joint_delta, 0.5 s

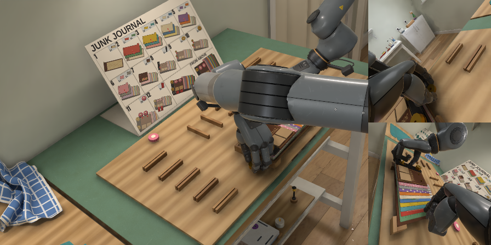R joints 114 70 -121 128 -137 25 -104, 461 -67 847, 13 9 -99, 78 61 16, 0, tips 23 41 81, 24 48 124, 6 43 75, -13 40 67. L joints 97 48 -111 82 -61 97 11, 471 164 830, 0 0 -100, 86 -52 0, 22, tips 17 -27 124, 25 -65 125, 6 -65 125, -13 -40 66. Torso joints 554. Base. Camera 117 865 1581, 49 -63 -61, -84 -52 -14

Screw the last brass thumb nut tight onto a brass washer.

R498498501499499501501500t501503499i500496498m500500500r500500501 L499499500499500500499484t502480494i499510497m500510496r500499496 B500500500
